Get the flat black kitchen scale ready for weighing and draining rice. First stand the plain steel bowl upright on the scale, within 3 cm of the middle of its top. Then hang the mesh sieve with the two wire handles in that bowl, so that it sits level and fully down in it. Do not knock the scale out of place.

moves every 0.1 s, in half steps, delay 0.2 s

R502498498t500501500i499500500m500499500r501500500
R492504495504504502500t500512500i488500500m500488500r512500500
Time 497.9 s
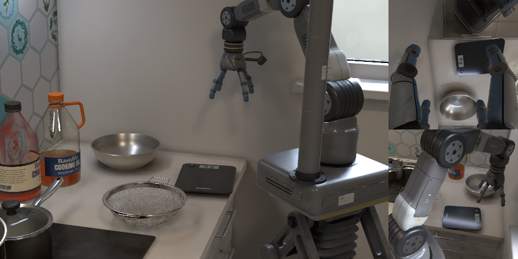C518 R532621728500600499416500446126t500427623i572500623m500572623r428500623e572545677

R477512490507508507500
R455524482511512511500t500510499i490500499m500490499r510500499
R436534476513516513500t500507499i490500499m500490499r510500499
R424542471515520513500t500506500i489500500m500489500r511500500
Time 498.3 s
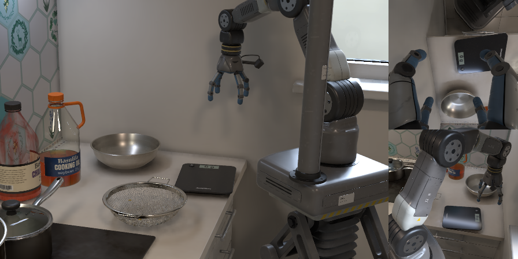C518 R528623727497600503414499449109t500439623i561500624m500561624r439500624e571545676

R420546471515522515500t500505500i488500500m500488500r512500500
R420546471514524519500t500505500i488500500m500488500r512500500
R420544471512524519500t500507500i488500500m500488500r512500500
R422544471512524519500t500508500i490500500m500490500r510500500
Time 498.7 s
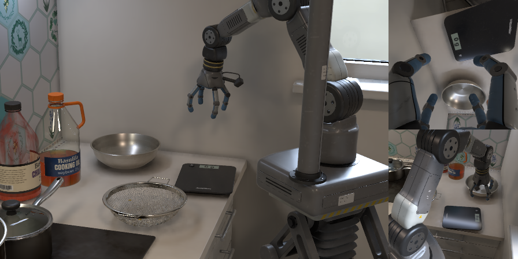C518 R511633722489598515407495463089t500446623i549500623m500549623r451500623e565546673

R424544473512526521500t500509500i495500500m500495500r505500500
R428542474512526521500t500509500i496500500m500496500r504500500
R430540474510526521500t500501500
R432538474510526523500t500508499i484500497m500484497r516500497
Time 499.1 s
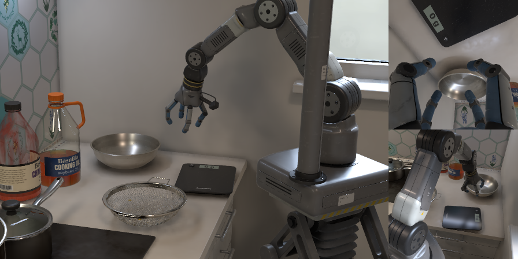C518 R496642717481595525403486478070t500454623i539500623m500539623r461500623e556551671

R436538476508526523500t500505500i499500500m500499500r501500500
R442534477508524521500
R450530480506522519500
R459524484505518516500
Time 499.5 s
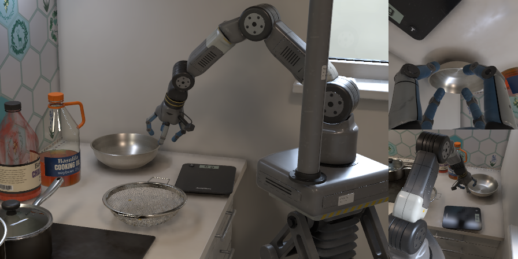C518 R479652711472588538404471497055t500463623i531500623m500531623r469500623e546559669

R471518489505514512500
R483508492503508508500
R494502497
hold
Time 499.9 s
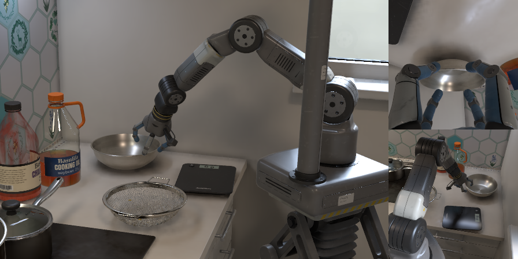C518 R470657709468584545408462506059t500463623i536500623m500536623r464500623e539566666

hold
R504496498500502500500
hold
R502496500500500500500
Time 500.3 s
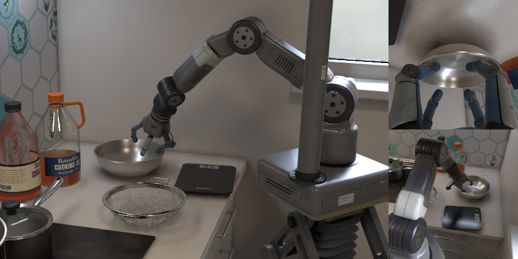C518 R469657708468583546409460508059t500463623i536500623m500536623r464500623e539567666

R504498496
R510498477
R516498453
R524496430
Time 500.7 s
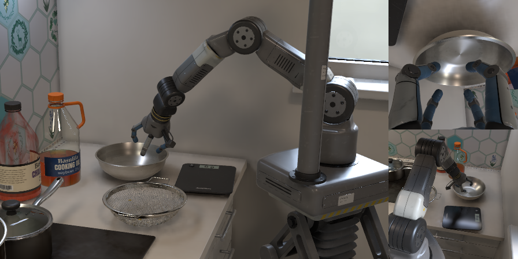C518 R469657708468583546409460508059t500463623i536500623m500536623r464500623e539567666

R527502422
R517520441
R502540472498502500500
R492552503498504500500
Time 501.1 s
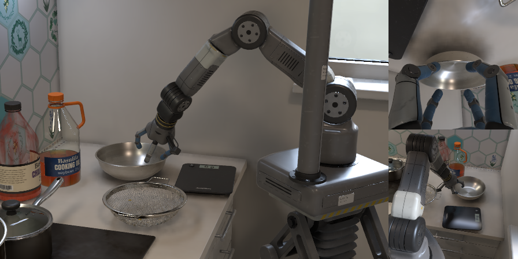C518 R474658693468582546409460508059t500463623i536500623m500536623r464500623e540562659

R486554523500504500500
R488544525500504500500
R492530517
R497512508
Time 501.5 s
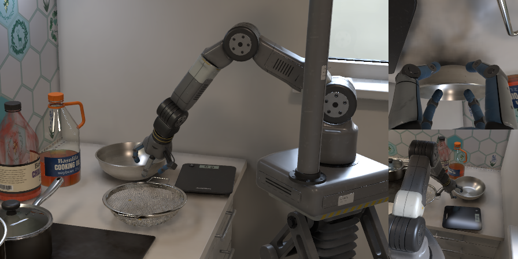C518 R472668694469583547409460510059t500463623i536500623m500536623r464500623e535570659

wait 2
R502498500
hold
Rt500505500i495500500m500495500r505500500
hold
Rt500505500i495500500m500495500r505500500
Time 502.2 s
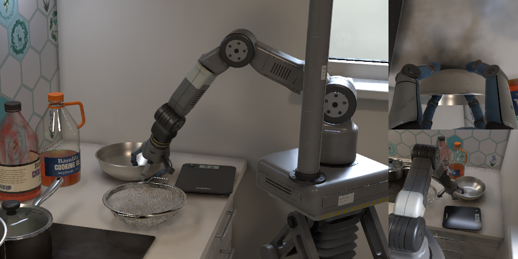C518 R470672696469583547409460511059t500463623i536500623m500536623r464500623e533574660

Rt500505500i495500500m500495500r505500500
Rt500505500i495500500m500495500r505500500
Rt500505500i495500500m500495500r505500500
Rt500505500i495500500m500495500r505500500
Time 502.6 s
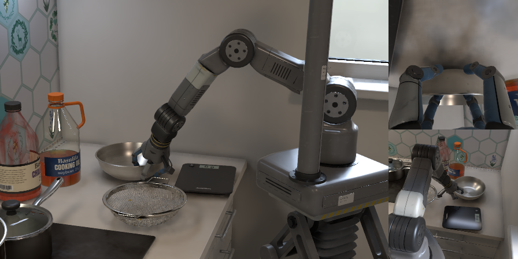C518 R470672696469583547409460511047t500470623i530500623m500530623r470500623e533574660

Rt500505500i495500500m500495500r505500500
Rt500505500i495500500m500495500r505500500
Rt500505500i495500500m500495500r505500500
Rt500505500i495500500m500495500r505500500
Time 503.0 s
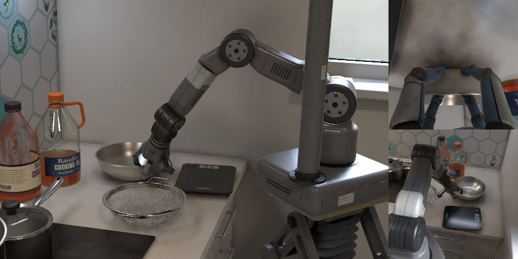C518 R470672696469583547409460511035t500476623i524500623m500524623r476500623e533574660

Rt500505500i495500500m500495500r505500500
Rt500505500i495500500m500495500r505500500
Rt500499500i494500500m500494500r506500500
Rt500499500i494500500m500494500r506500500
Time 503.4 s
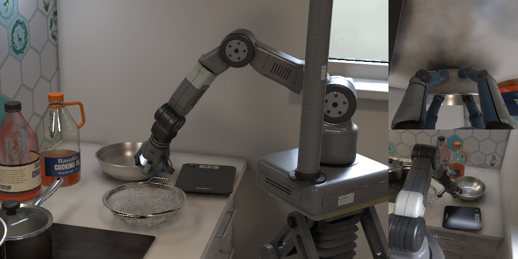C518 R470672696469583547409460511023t500482623i519500623m500519623r481500623e533574660

Rt500498500i494500500m500494500r506500500
Ri499500500m500494500r506500500
Ri501500499m500494499r506500499
Rm500494499r506500499
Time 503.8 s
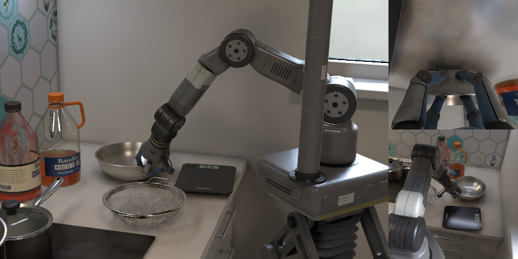C518 R470672696469583547409460511017t500482623i514500624m500513624r487500624e533574660

Rm500494500r506500500
Rt500502499i497500499m500497498r503500498
Rt500513493i481500489m500481487r518500487
Rt500505500i495500500m500497499r503500499
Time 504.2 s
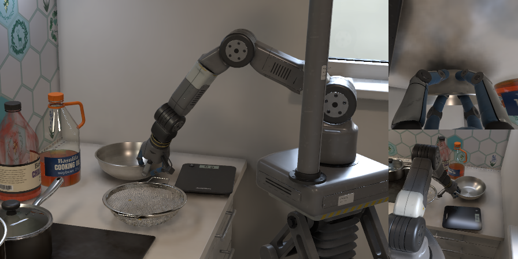C518 R470672696469583547409460511013t500482623i514500623m500508624r492500624e533574660

R504494498i502500501m500499500r500500501
R506494499t500503499i488500494m500486492r513500492
Rt500515489i474500480m500471477r528500477
Rt500523481i464500467m500462462r537500462
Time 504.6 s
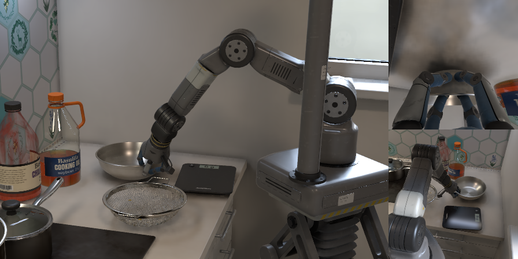C518 R470672696469583547409460511007t500487622i512500623m500508624r492500624e533574660

Rt500520484
Rt500518486i466500469
R502480498m500464463r535500464
R502458498t500517487
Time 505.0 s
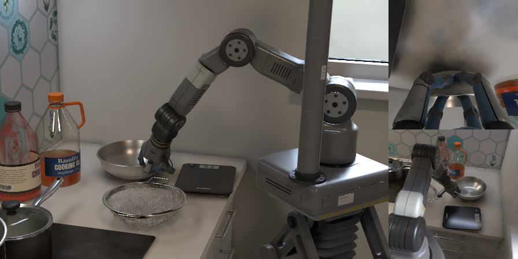C518 R471672696470583547409461511001t500492619i510500622m500506623r494500623e533574660

R502444500
R502440500
R502452500
hold
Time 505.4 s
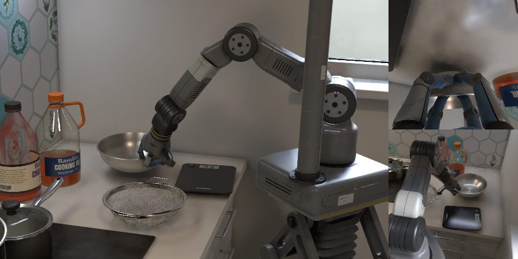C518 R471666696470583546409461511001t500492619i510500622m500506623r494500623e535569660

hold
R502496500
hold
hold
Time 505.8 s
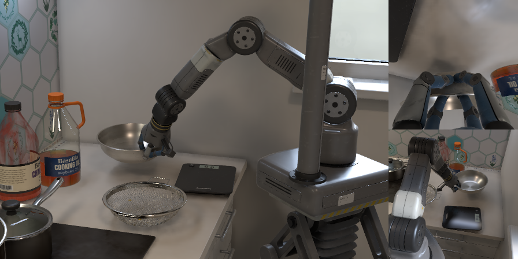C518 R471660696470583546409461511001t500492619i509500621m500506623r494500623e537566659

R502494500
Rt500517488i467501469r535501465
R502494500i467501469r535501465
Ri467501469r535501465
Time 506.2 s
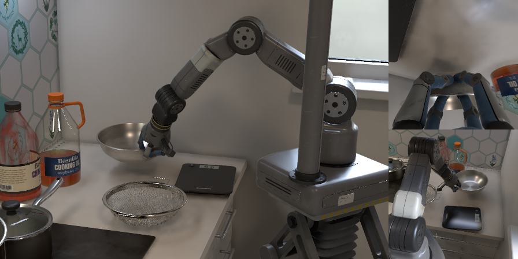C518 R471660696470583546409461511001t500492619i509500621m500506623r494500623e537566659

Ri467502469r535501465
R508496497502502500500i467502469r535501465
R527496488502506500500i467502469r535502465
R548496476500512502500i467502469r535502465
R575496464496520502500i467502469r535502465
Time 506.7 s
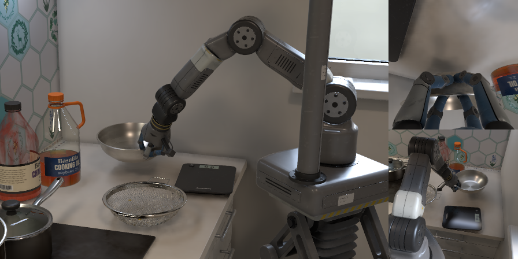C518 R471660696470583547409461512001t500492619i509500621m500506623r494500623e538566659

R594496456496526502500i467502469r535502465
R602496453496528500500i467502469r535502465
R603496451494528499500t500516488i467502468r535502464
R605498451494528499500i467502468r535502464
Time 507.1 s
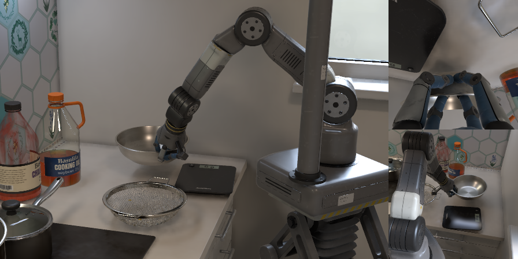C518 R486660689476584548412460524001t500492619i509500621m500506623r494500623e542558655

R602500453496526500500i467502468r535502464
R590506458496522500500i467502468r535502464
R573516466498518500500i467503468r535502464
R542528482498512500500i467503468r535502464
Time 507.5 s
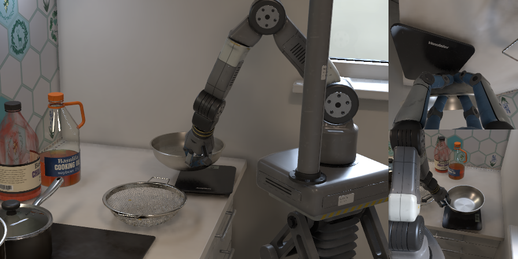C518 R507660679485586549418461543001t500492619i509500621m500506623r494500623e549551650

R517534493i467503469r535503464
R504530500i467503468r535503464
R502520500i467503469r535503464
R504508500t500516489i467503469r535503464
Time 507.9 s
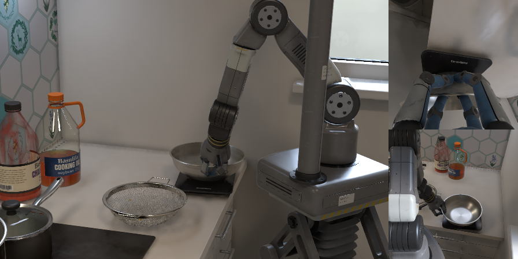C518 R517666675489587548423462551001t500492619i509500621m500506623r494500623e548552648

Ri467503469r535503464
Ri467503469r535503465
R502498500i467503469r535503465
Rt500511493i474502480m499472477r528502477
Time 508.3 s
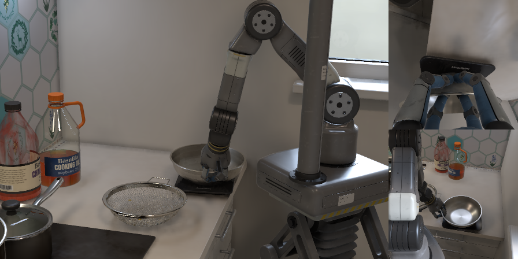C518 R517669675489587548422462550001t500492619i509500621m500506623r495500622e546554648

Rt500503498i492501495m500490495r509501495
R502498500500500500500t500499500i501500500m500501500r499500500
Rt500497500i504500500m500503500r497500500
Rt500494500i506500500m500506499r494500499
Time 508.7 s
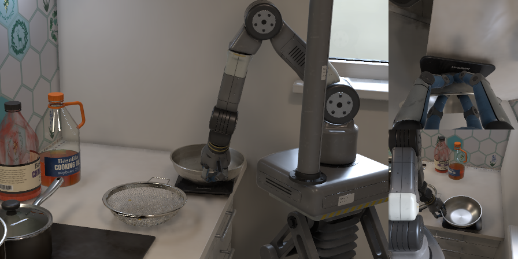C518 R517669675489587548422462550001t500492619i509500621m500506623r494500623e546554648

Rt500477503i521500501m500525498r475500499
Rt500472503i523500501m500532497r469500498
Rt500483502i518500501m500522499r479500500
Rt500495501i509500501m500509501r491500501
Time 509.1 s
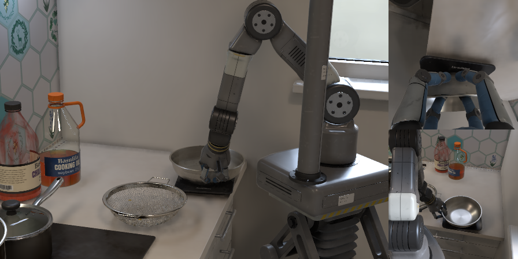C518 R517669675489587548422462550012t500486619i514500621m500511623r489500623e546554648

Rm500500501r499500501
hold
hold
hold
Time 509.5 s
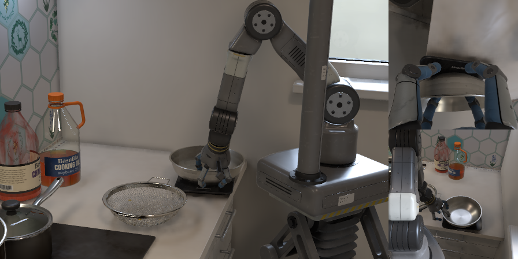C518 R517669675489587548422462550057t500465623i534500623m500536623r465500623e546554648

hold
R502500500
hold
hold
R502494498
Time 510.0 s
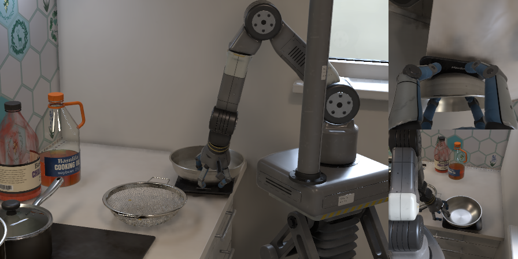C518 R517669675489587548422462550056t500465623i534500623m500535623r465500623e545554648

R505476492496498500500
R505452484492494499500
R501434470490486497500
R494430457488478497500
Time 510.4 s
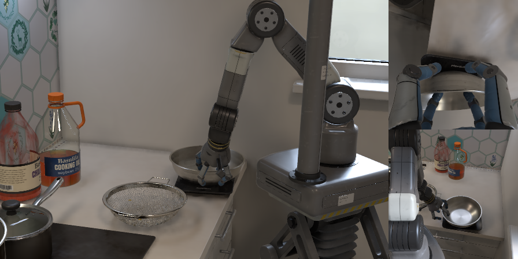C518 R517666674489588546422463550056t500465623i534500623m500535623r465500623e547553647

R486448449490472497500
R478470448496466496500
R474482448498462496500
R475486446498462498500
